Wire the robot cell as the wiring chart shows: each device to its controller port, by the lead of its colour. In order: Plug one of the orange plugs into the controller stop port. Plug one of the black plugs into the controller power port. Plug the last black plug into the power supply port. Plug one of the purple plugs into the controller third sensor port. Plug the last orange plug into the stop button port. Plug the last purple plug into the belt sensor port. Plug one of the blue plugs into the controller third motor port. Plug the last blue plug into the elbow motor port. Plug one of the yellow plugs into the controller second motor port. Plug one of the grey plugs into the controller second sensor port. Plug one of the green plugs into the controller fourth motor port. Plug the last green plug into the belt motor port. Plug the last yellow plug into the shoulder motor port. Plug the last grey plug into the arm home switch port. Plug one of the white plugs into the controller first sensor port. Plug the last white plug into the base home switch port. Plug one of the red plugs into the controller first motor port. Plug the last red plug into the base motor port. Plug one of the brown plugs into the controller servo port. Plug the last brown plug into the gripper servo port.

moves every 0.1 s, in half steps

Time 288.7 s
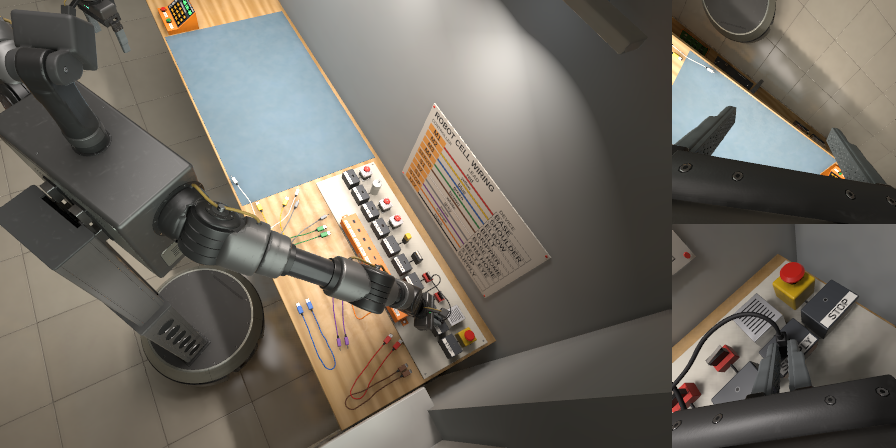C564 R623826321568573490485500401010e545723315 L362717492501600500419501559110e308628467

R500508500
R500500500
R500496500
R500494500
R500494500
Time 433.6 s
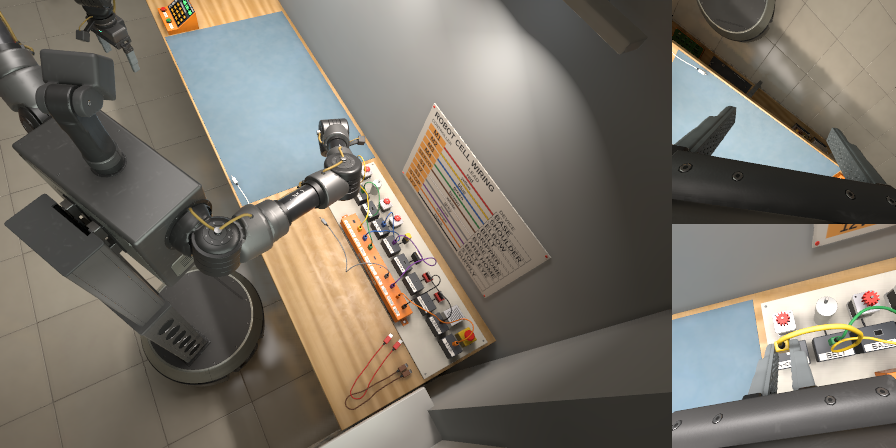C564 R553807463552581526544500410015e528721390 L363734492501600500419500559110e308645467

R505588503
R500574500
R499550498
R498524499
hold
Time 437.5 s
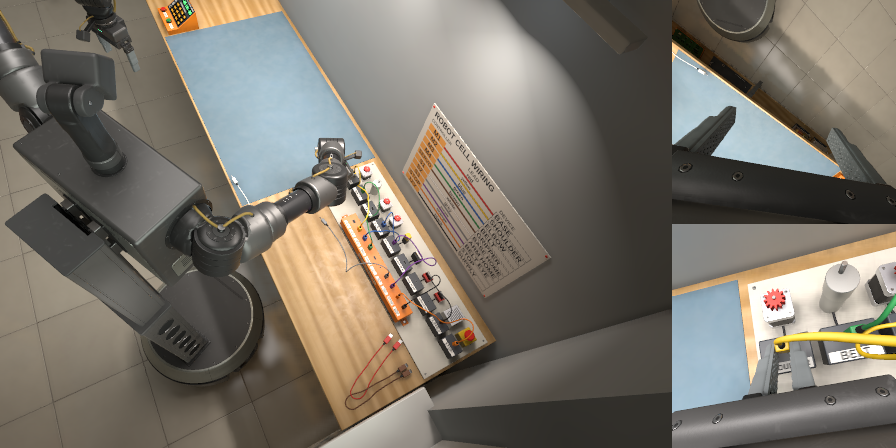C564 R553826463552581526545500411017e521734392 L363734492501600500419500559110e308645467

hold
hold
R496494499
R490482495
R471456486
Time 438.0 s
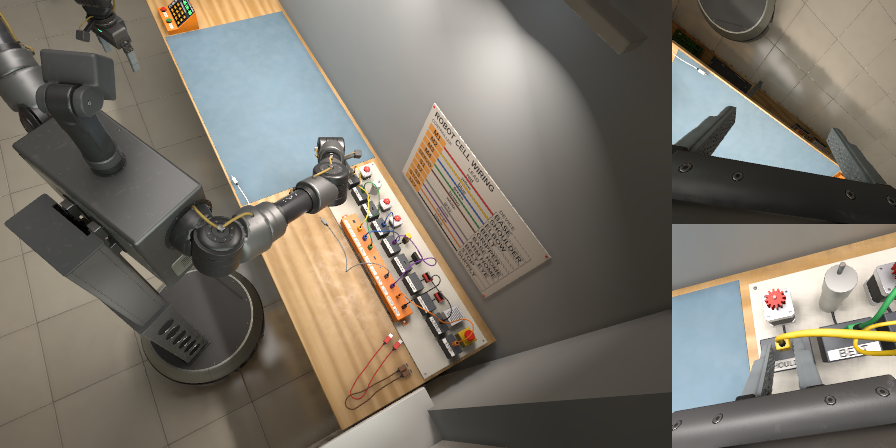C564 R552825462552581526545500411024e522733392 L363734492501600500419500559110e308645467

R445428470
R414406454501500502500e540446480
R386394444501502504500e527446492
R378406440507506510516e514440504
R388432445512514521500e509438508
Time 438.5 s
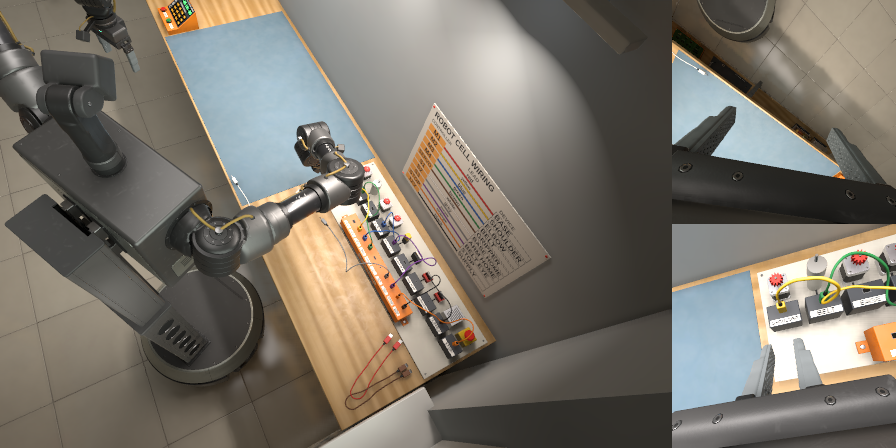C564 R531804452550582528545504411024e530721388 L363734491501600500419500559110e308645467

R418468449519526536500e521432492
R449498452525536551500e548462449
R477518448529546564500e571510394
R498530444529552577500
R515534437526556582500
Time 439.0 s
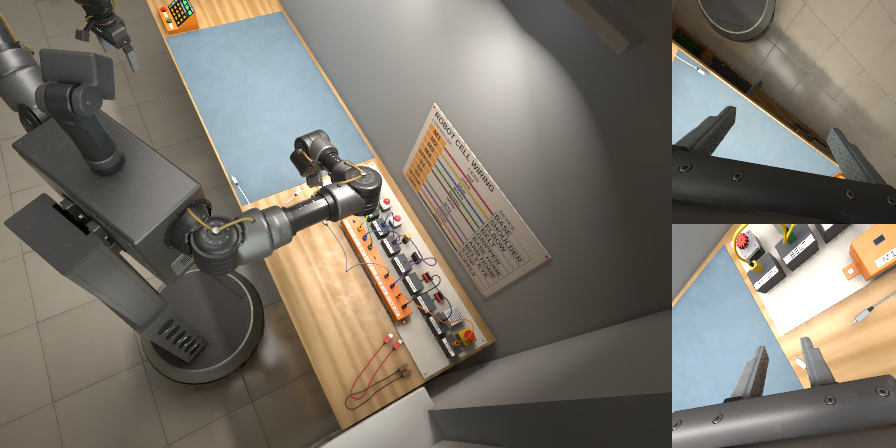C564 R520802440523591535508534406040e542717372 L363734492501600500419501559110e308645467

R524536426523556585500
R526538419517556587500
R526536419513556588500
R526536424506552586500
R523538431500546579500
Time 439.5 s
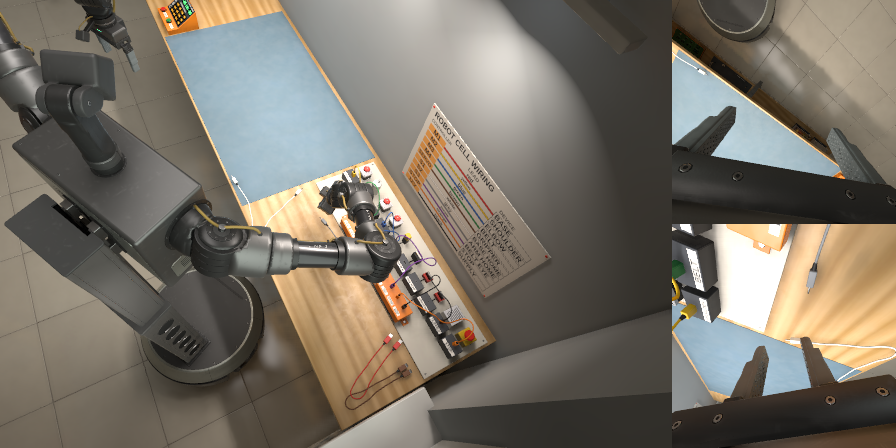C564 R525810424482587545448531420040e550728334 L363734491501600500419500559110e308645467

R520542446498536565500
R514550461498526549500
R509550474497516532500
R502540487499508517500
R501524496
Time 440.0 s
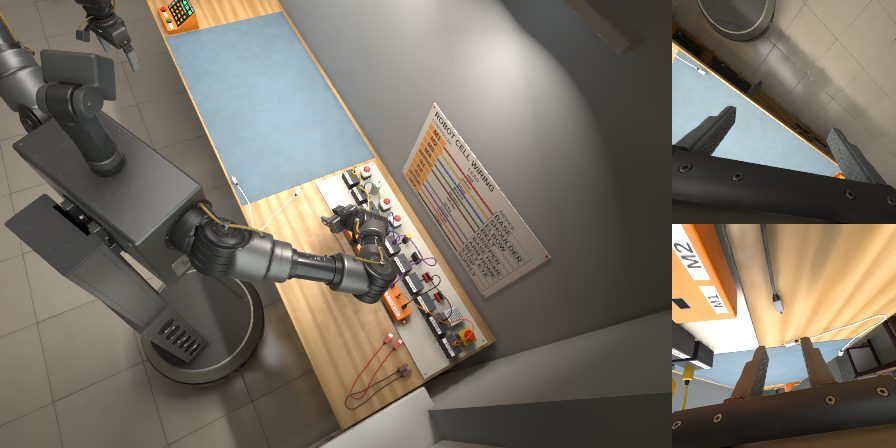C564 R529821414457575551423500436040e548735326 L363734491501600500419500559110e308645467

hold
R502504499500500500500
R500500500
R500500500
R498500501500500500483
R497510503e501500510
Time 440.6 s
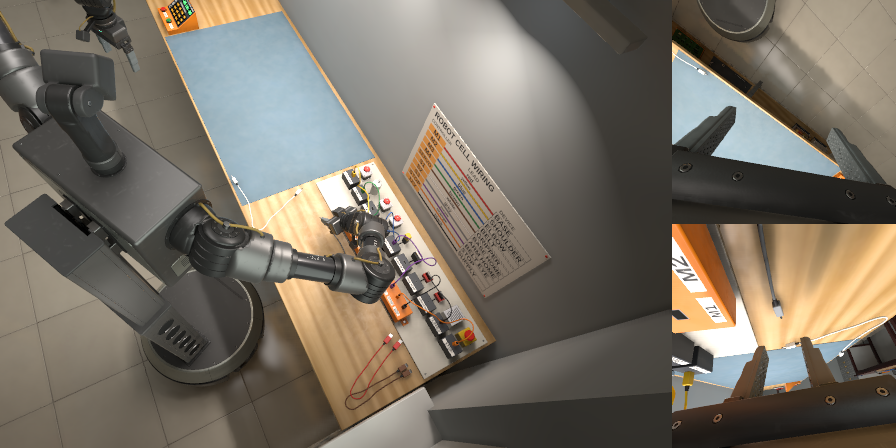C564 R529823414457574551423500436040e547736326 L363734492501600500419500559110e308645467

R493522506
R493538510500498500500
R491550513
R493556510
R492554509
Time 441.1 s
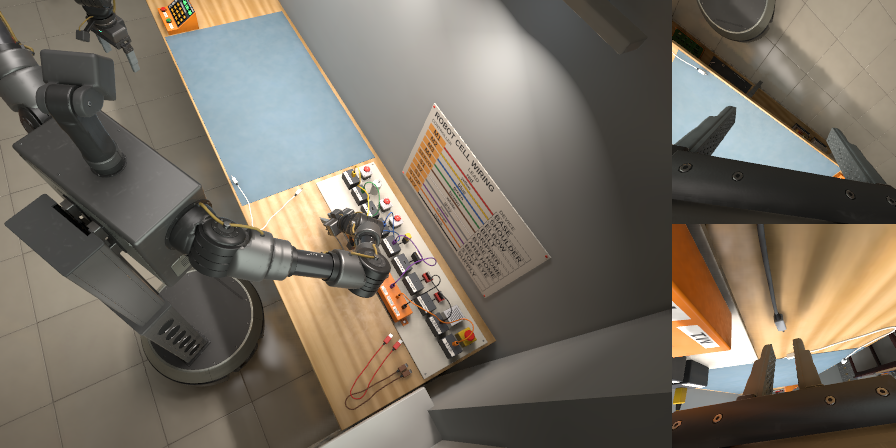C564 R527832416456574551424500435023e545741331 L363734492501600500419500559110e308645467

R495546504
R497534503
R498520501
hold
hold
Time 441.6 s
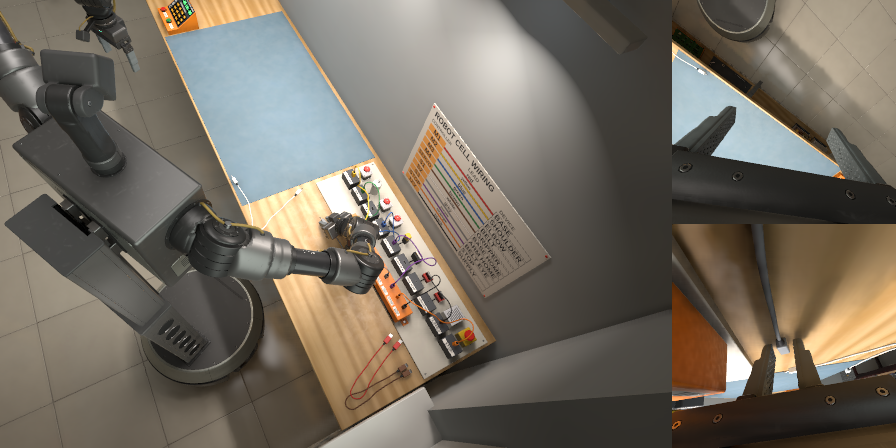C564 R526839417457574551424500435023e543745335 L363734492501600500419500559110e308645467

R500500500500500500477
hold
hold
hold
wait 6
R498486499
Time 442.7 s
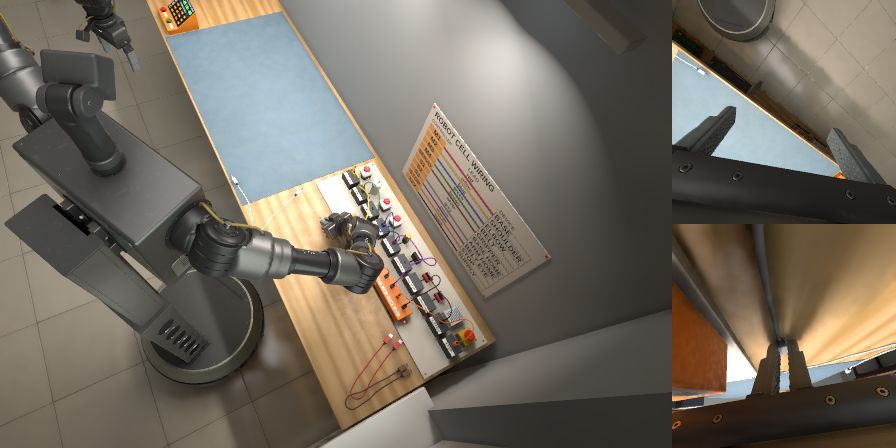C564 R526839417457574551424500435011e543745335 L363734491501600500419500559110e308645467

R493466496
R482432489
R477408480499498498500
R489402468496498495500
R508414456491498490500
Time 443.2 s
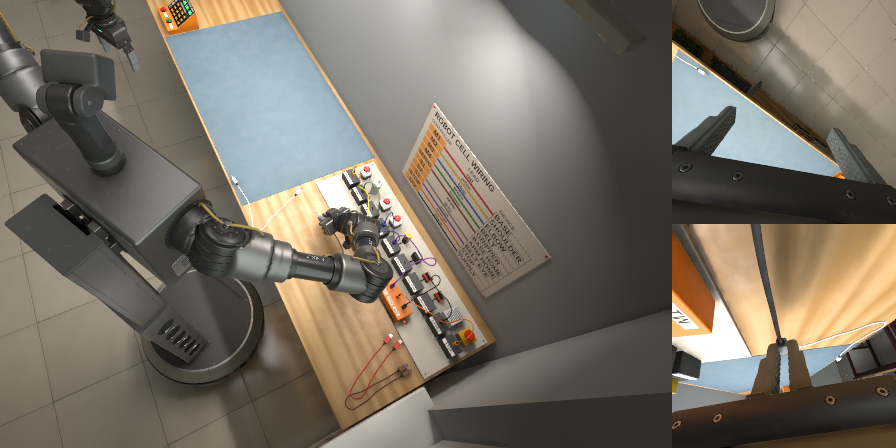C564 R523824413458576550424501435011e547737326 L363734491501600500419500559110e308645467

R535436440482498482500e522430462
R555460426474498476500
R576472405466498468500
R590474388460498462500
R599472375457498458500
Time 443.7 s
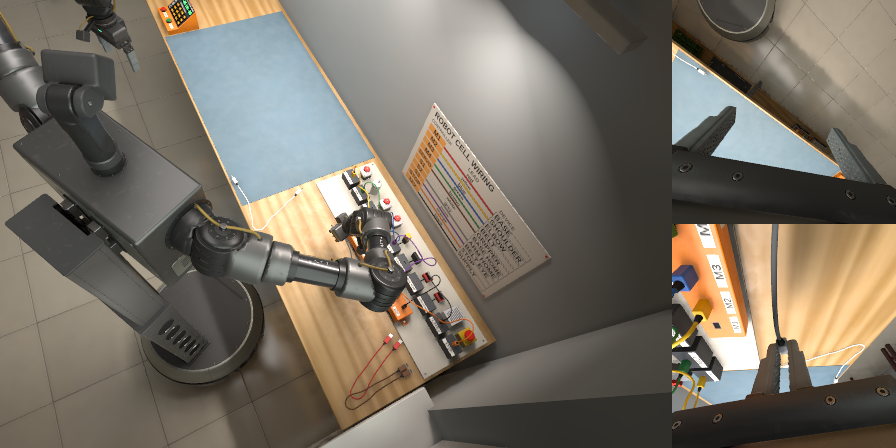C564 R537813394476591532425503434011e551722316 L363734492501600500419500559110e308645467

R602470370457498458500
R605470367457496458500
R606468369455496459500
R604466370455496459500e502464485
R604464372454498457500e503462497
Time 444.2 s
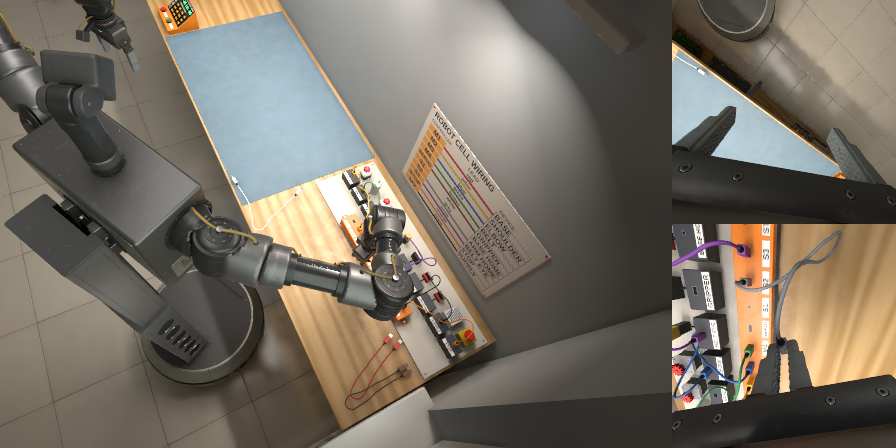C564 R561805363508600498428504431011e552712310 L363734491501600500419500559110e308645467

R606466379455498459500e506456513
R612466392454498457500e509454531
R625468414455498459500e511466551
R637472435455498459500e511486572
R646478459458498462500
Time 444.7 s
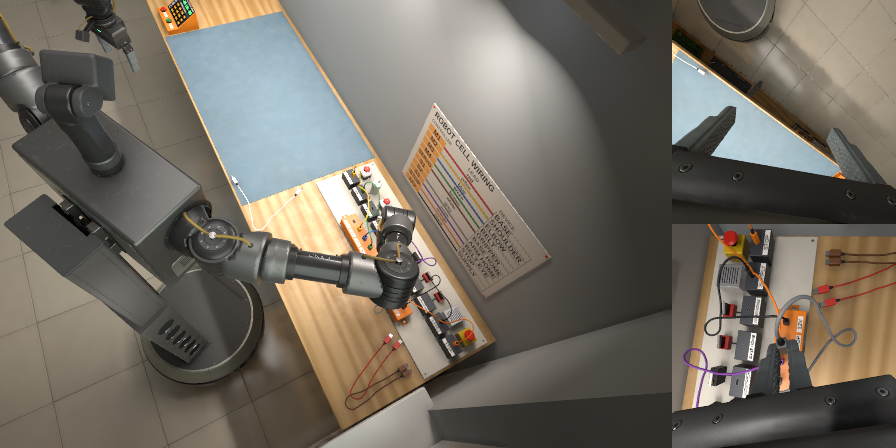C564 R588798340539585465430502428011e553704317 L363734491501600500419500559110e308645467

R645486483463498467500
R624502497472498475500
R597522503480498481500
R562552505488498487500
R537578504
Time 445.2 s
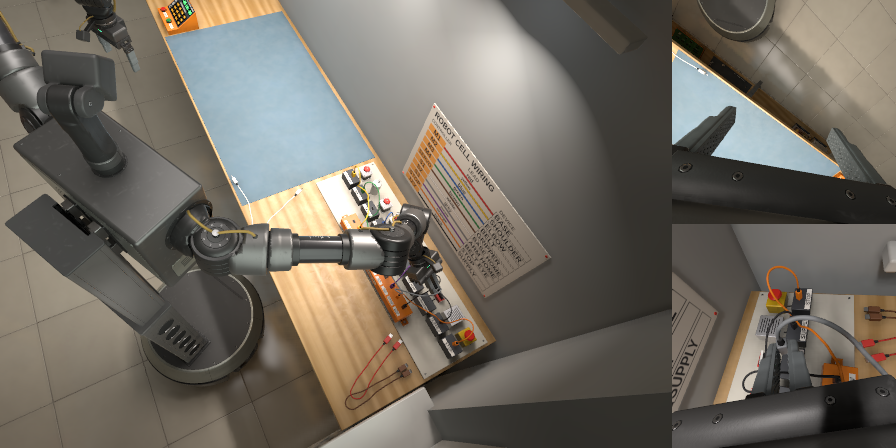C564 R615801338553568449431500428011e553713337 L363734492501600500419500559110e308645466

R515592502e482582537
R506592500e479582527
R500572500
R500548500
R499522502
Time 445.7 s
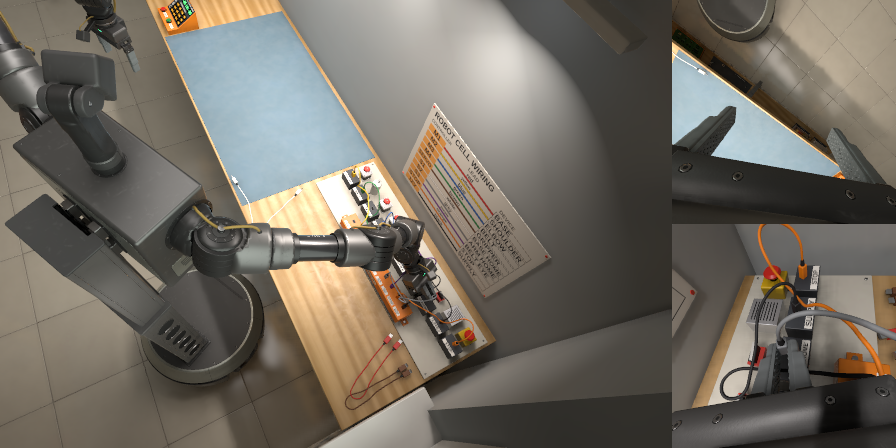C564 R617819338554567449431500427011e549728344 L363734491501600500419500559110e308645467

R498508501
hold
hold
hold
hold
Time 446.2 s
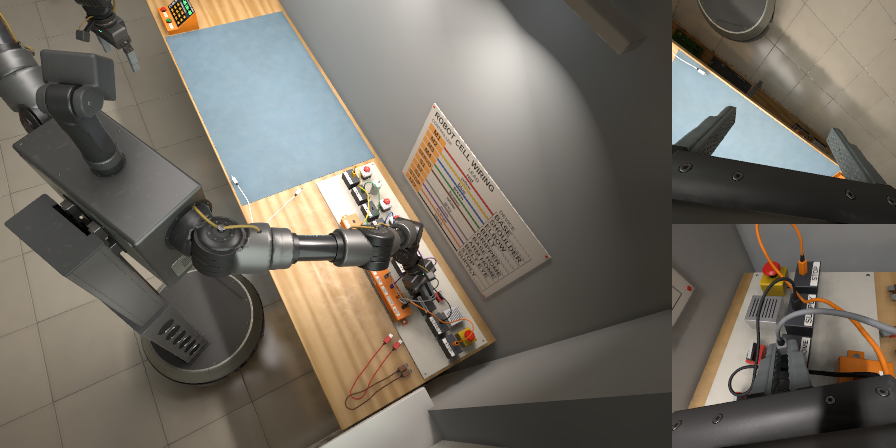C564 R617820339555567449432500427011e548729344 L363734491501600500419500559110e308645467

hold
hold
R500506500
R502512499
R502516499
R500516500
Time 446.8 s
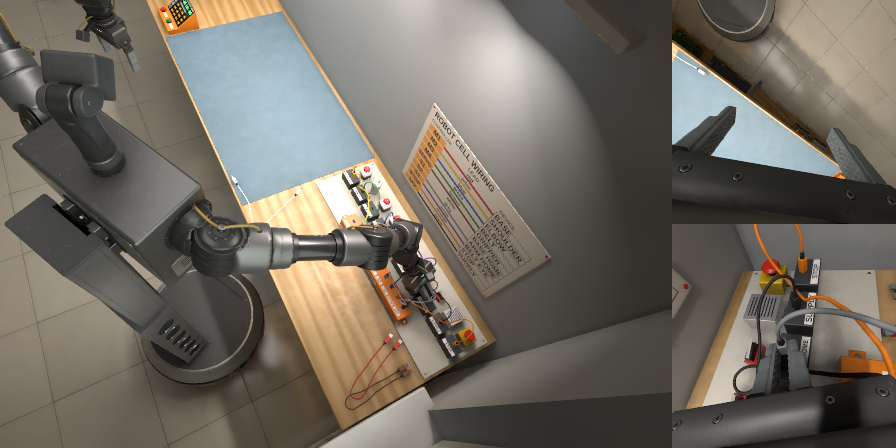C564 R617822338555567449432500427011e548731345 L363734491501600500419500559110e308645467

R498514501
R498514501
R500508500
hold
R500504500501500502500
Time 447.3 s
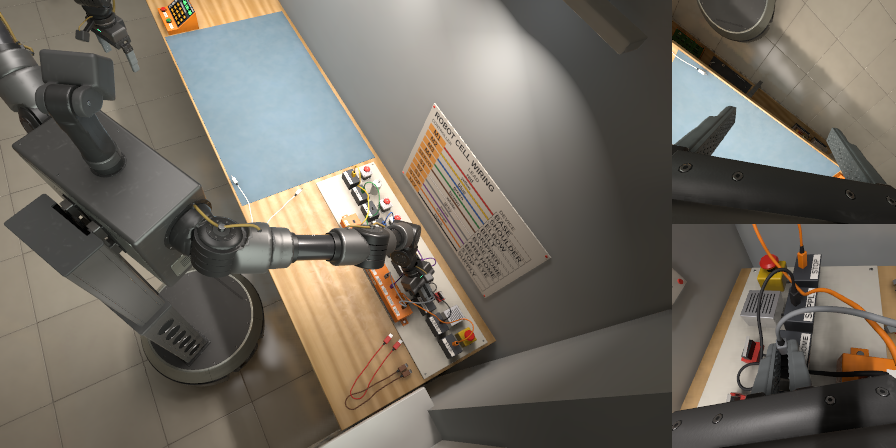C564 R617824338555566449432500427011e547733346 L363734492501600500419500559110e308645467

hold
hold
R500514500
R500524500
R500530500
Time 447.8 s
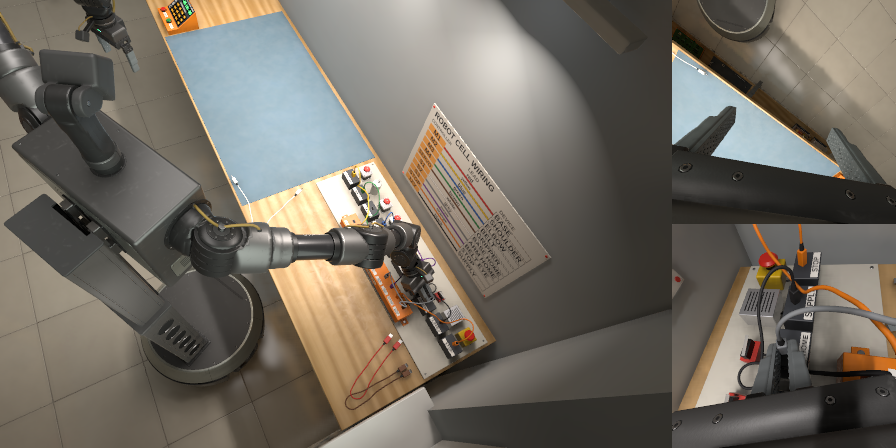C564 R617825338555566449431500427011e546735347 L363734491501600500419500559110e308645467

R500530500
R500530500
R500520500
R500512500
R500502500
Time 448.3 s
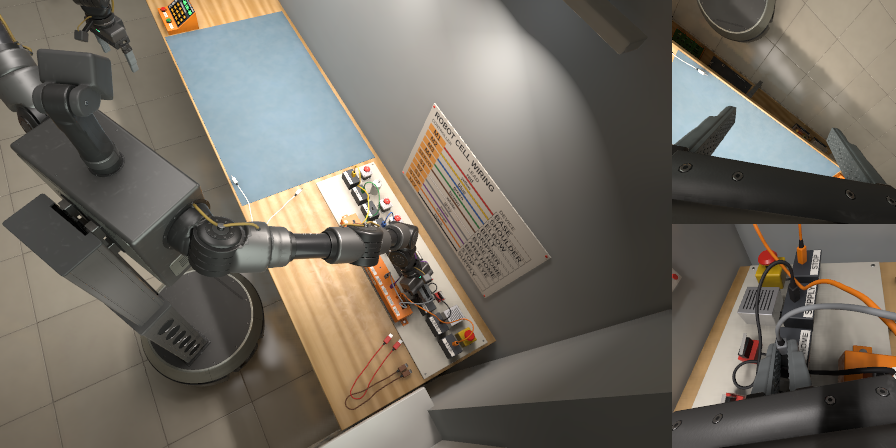C564 R617827338555565448431500427011e544738349 L362734492501600500419501559110e308645467

R500500500
R500498500
hold
hold
hold
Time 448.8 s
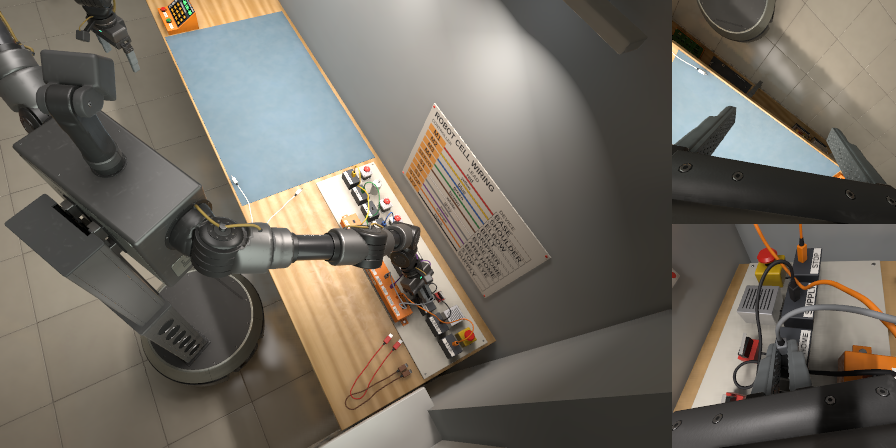C564 R617827338554567449431500427011e546736347 L363734491501600500419500559110e308645467

hold
hold
R500496500
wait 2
R498496501499500498513
hold
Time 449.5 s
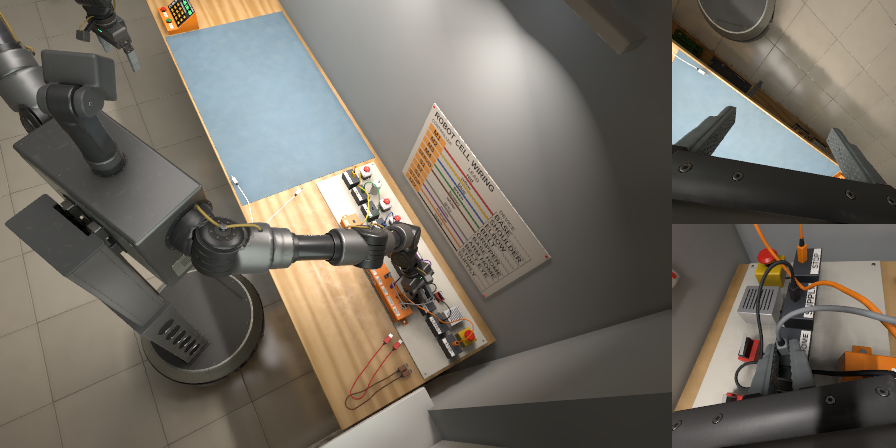C564 R617826338554567449431500427022e546735347 L363734491501600500419500559110e308645467

hold
R500500500
R500498500
R495488506
R485472513
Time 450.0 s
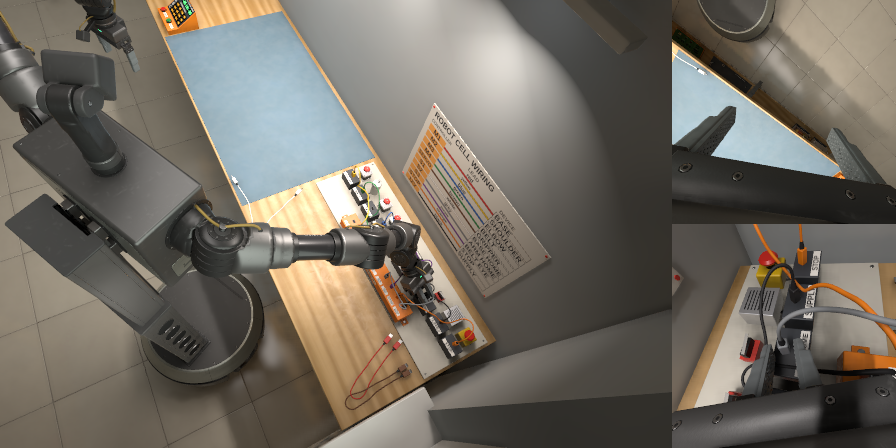C564 R616825339554567449432500427024e546734347 L363734491501600500419500559110e308645467

R466446533
R444418550
R430396566501500502500e521422500
R423384572501498504516e517410514
R432400566500492506500e511414522
